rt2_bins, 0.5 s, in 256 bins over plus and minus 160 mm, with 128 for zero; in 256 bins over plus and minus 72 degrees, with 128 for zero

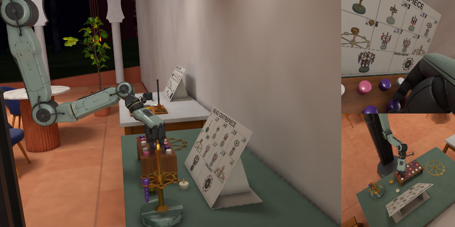R 565 -111 144, 2 -2 -100, 70 -72 3, 8, tips 19 37 148, 21 74 151, 8 54 78, -14 50 70. Camera 400 -1418 594, 17 96 -23, 98 -19 -5

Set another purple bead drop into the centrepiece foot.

0 128 121 191 128 128 128 255 128 128 128 128 128 128 128 128 128 128 129 128
